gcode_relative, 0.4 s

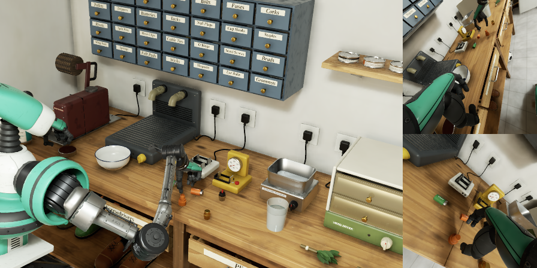R 550 -318 78, 0 0 -100, 100 0 0, 47, tips 15 16 124, 24 78 125, 7 78 125, -10 40 66, -21 39 60. L 400 190 152, 0 0 -100, -71 71 0, 20, tips 17 -22 107, 17 -71 108, 6 -43 74, -10 -40 66, -21 -39 59. Camera -702 -1159 1018, 76 48 -43, 54 -84 3

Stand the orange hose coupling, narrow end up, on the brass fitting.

T1 G91 G1 X-8.9 Y8.3 Z-11.4 A0.0 B0.0 C0.0 S47.4
T2 G91 G1 X0.0 Y0.0 Z0.0 A0.0 B0.0 C0.0 S19.4
